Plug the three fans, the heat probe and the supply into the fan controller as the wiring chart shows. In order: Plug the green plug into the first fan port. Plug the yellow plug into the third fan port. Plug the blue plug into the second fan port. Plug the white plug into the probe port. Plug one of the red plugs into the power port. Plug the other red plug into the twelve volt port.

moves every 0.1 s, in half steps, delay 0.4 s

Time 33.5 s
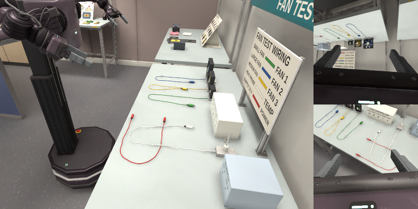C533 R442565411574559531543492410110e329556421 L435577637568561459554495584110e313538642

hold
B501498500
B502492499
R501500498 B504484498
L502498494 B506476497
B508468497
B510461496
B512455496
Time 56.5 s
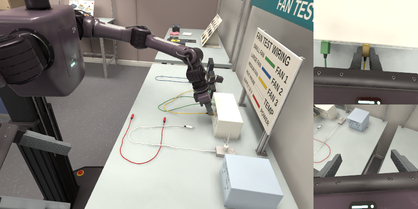C533 R471565292577559525536492407110e359556311 L569637436544590494486500401015e481563487

L493496502500500500517
hold
hold
hold
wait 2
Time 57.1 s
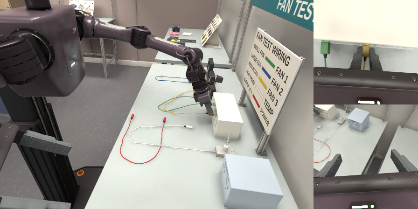C533 R471565292577559525536492407110e359556312 L569637436544589494486500401015e481563488

L499500502
hold
L493488504
L481468507
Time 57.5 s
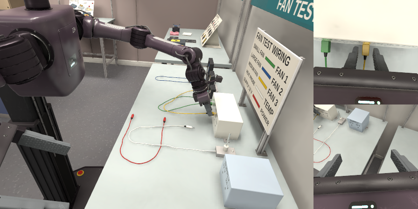C533 R470565292577559525536492407110e358556312 L569636436544589494486500401032e481563488

L474456523
L473460548500498500500e491480552
L477474575500496500500
L482488595500494500500
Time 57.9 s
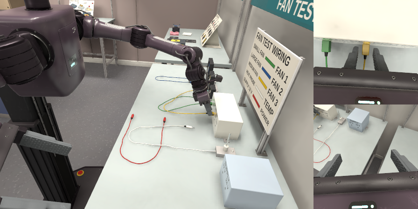C533 R471565292577559525536492407110e359556311 L568635437544590494486500401032e481562489

L485498606500494500500
L484500608500496500500
L484498608500496500500
L484498608500496500500e461492561
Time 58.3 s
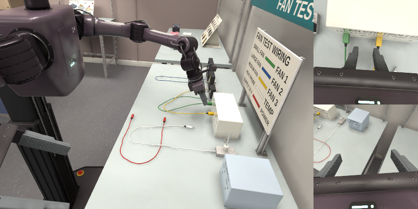C533 R471565292577559525536492407110e359556312 L563627449545589495488500401032e478559501

L484500608500494500500e460492555
L484500608500494500500e457494552
L484498608498496499500e456494547
L484500608498496499500e458494542
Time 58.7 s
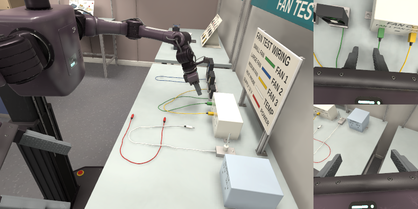C533 R471565292577559525536492407110e359556311 L560627473545589497492501400032e470560517

L484500608500494500500e462496535
L484500608501494498500e464496531
L487498607501494498500e467490528
L484498608
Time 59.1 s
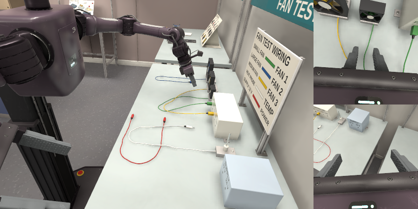C533 R471565292577559525536492407110e359556311 L557627496545589498495500400032e460558529

L487502605500496500500
L493510600500494500500
L499522579500494500500
L511532541501496498500
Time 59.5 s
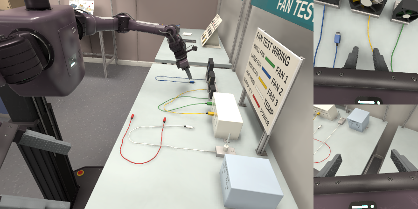C533 R471565293577559525536492407110e359556311 L554628520546589500500500400032e451556537

L513528512
L506512502500498500500
hold
hold
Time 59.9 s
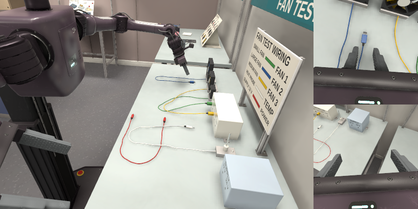C533 R471565293577559525536492407110e359556311 L553631539546589501503500400032e448557539

hold
hold
hold
L501500498
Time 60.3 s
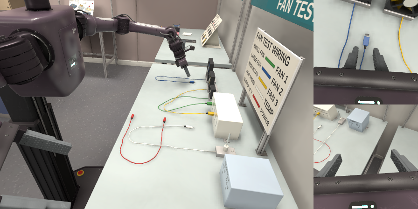C533 R471565293577559525536492407110e359556311 L555634540546589502504500400032e450558537

hold
hold
hold
L506514500500504500500
L515528500501506498500
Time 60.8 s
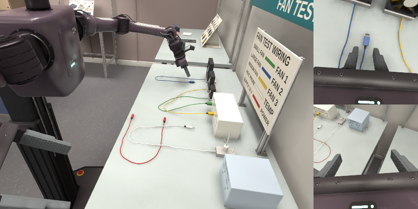C533 R471565293577559525536492407110e359556311 L555634540546589502504500400032e450558537

L519536499501508498500
L518538501500510500500
L515530500
L510520501501502498500
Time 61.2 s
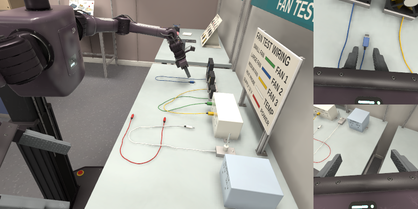C533 R471565293577559525536492407110e359556311 L556637540546589501502500400032e451559537

L508516500501502498500
L504514499
L502508499
hold
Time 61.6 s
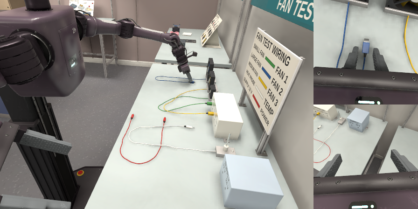C533 R471565293577559525536492407110e359556311 L561644540546589499497500400032e457562532

hold
hold
L498498501500500500468
hold
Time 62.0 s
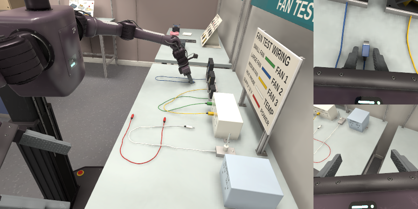C533 R471565293577559525536492407110e359556311 L562647540546589499497500400032e459564529

hold
hold
hold
hold
hold
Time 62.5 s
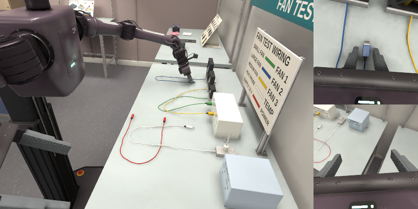C533 R471565293577559525536492407110e359556311 L562647540546589499497500400032e459564529

hold
L498486499
L498464499
L497444491
L495434475
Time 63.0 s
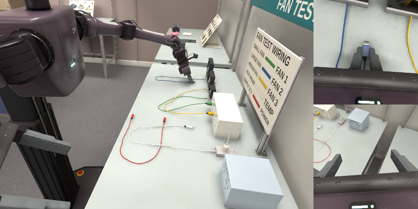C533 R471565293577559525536492407110e359556311 L562647540546589499497500400015e459564529

L492444450e488476513
L490466424500502500500e493484508
L487486406500504500500
L487496398499504502500
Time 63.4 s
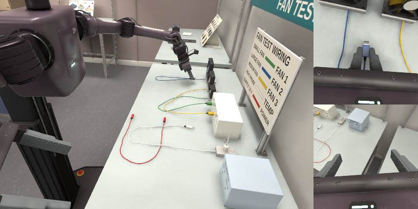C533 R471565293577559525536492407110e359556311 L562638538547589499497500400015e457561531

L488500396499504502500
L488500396500504500500
L487498398500504500500
L487498398498504499500e523502480
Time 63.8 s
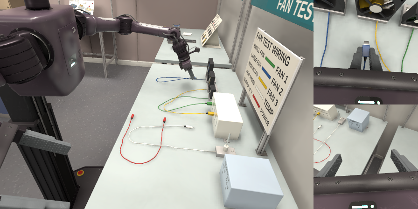C533 R471565293577559525536492407110e359556311 L560632521546589498495501400015e455558534

L487498398498504499500
L487498398500504500500
L487500398500504500500
L487500398500504500500
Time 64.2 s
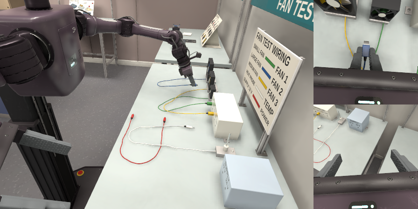C533 R471565292577559525536492407110e359556311 L558632498546589497492500400015e458560531

L486498400500504500500e537502453
L486498400500504500500
L494502410500504500500
L506512426
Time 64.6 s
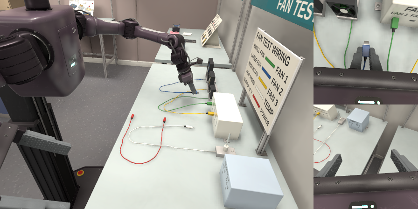C533 R471565292577559525536492407110e359556311 L555632475546589495489500401015e464561525

L521518452498502499500
L532522478
L537518495
L534508498500500500500
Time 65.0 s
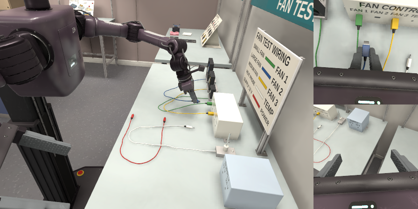C533 R471565292577559525536492407110e359556311 L554633454546589494486501401015e471563514

L521498498
L509496498
hold
L497498503
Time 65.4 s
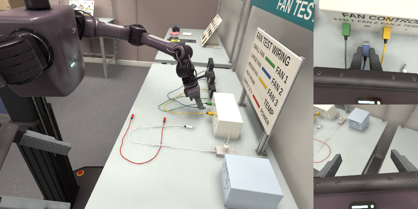C533 R471565292577559525536492407110e359556311 L561637449545589494486500401015e475565505

hold
L503498503
L511498503
L516498501
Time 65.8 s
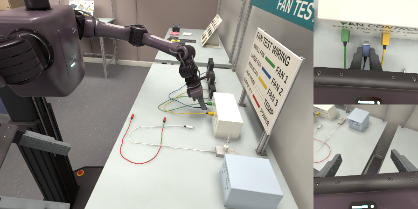C533 R471565292577559525536492407110e359556311 L563637448546589494486500401015e477564502

L516498501
L515498500
L513498500
L511498499
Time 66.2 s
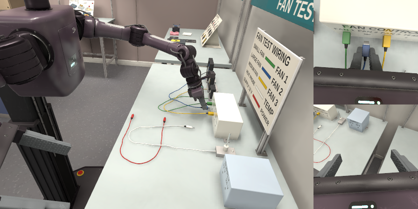C533 R471565292577559525536492407110e359556311 L565637449545589494486500401015e477564501

L513498500
L519498499
L523498501
L523498501
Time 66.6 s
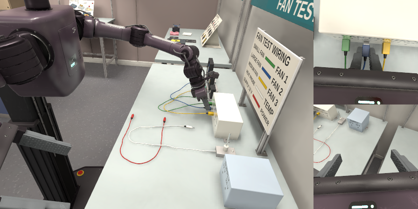C533 R471565292577559525536492407110e359556311 L569637448545589494486500401015e478564498

hold
hold
L503498503
L494498505e496496520
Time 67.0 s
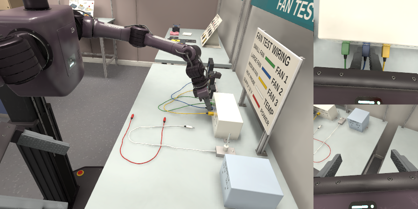C533 R470565292577559525536492407110e359556311 L571637448544590494485500401015e480563494

hold
hold
L495498503
hold
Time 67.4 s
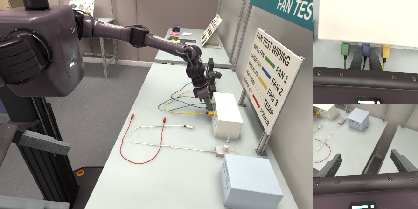C533 R471565292577559525536492407110e359556311 L571637448545589494486500401015e480563494

L495498503500500500517
hold
hold
hold
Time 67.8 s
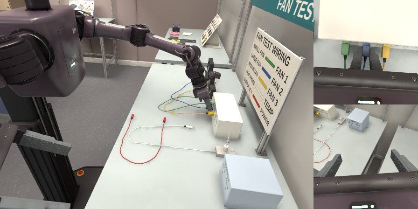C533 R471565292577559525536492407110e359556311 L571637448546589494486500401015e479563496

hold
hold
L498496501
L489480503
L477462501
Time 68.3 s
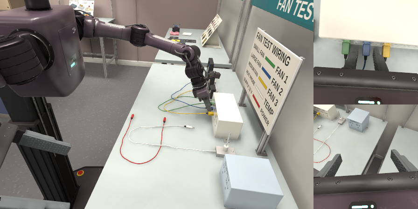C533 R471565292577559525536492407110e359556311 L570637448546589494486500401032e479563496

L457458491500502500500
L440464478
L429478460500504500500
L420494447499506502500
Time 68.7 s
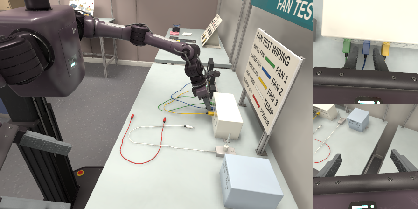C533 R471565292577559525536492407110e359556311 L569634448546589494486500401032e479562497

L415500441499506502500e499508498
L415502441499506502500e501504496
L419506444499508502500
L430512448499508502500
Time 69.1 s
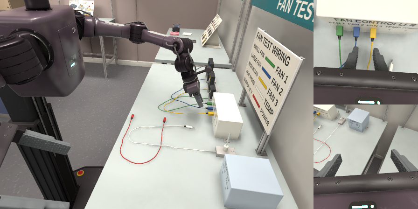C533 R471565292577559525536492407110e359556311 L556628441546589493483500401032e477561503

L463524464
L493532483502504501500
L504522495
hold
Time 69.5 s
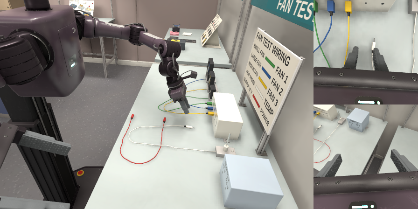C533 R471565292577559525536492407110e359556311 L538629428544589490478500402032e477563503

hold
hold
hold
hold
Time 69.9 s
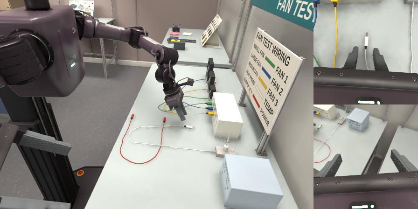C533 R471565292577559525536492407110e359556311 L536634424544589490476501403032e477566500

hold
L499498504
hold
L497498503
hold
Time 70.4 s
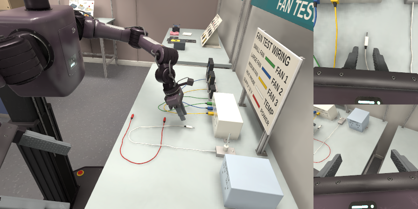C533 R471565292577559525536492407110e359556311 L536634424544589490476501403032e477566500

hold
L506514500498500501500
L514528496
L518538495
L519538493500502500500
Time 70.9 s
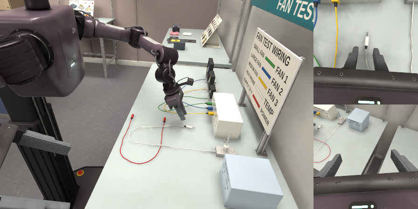C533 R471565292577559525536492407110e359556311 L536634424544589490476501403032e477566500

L514532496
L509522498
L506516500
L506514500
